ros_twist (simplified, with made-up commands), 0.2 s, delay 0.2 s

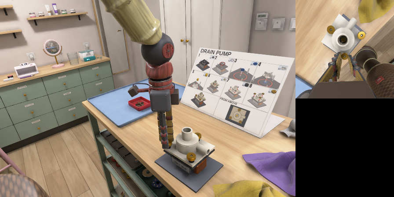R 528 -20 99, 1 0 -100, -76 -65 -1, 23. Camera 209 -385 466, 54 73 -42, 77 -63 -11

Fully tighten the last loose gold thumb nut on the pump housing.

twist: {linear: {x: 0.000, y: 0.000, z: 0.000}, angular: {x: 0.00, y: 0.00, z: 0.00}}
gripper: {position: 0.038}
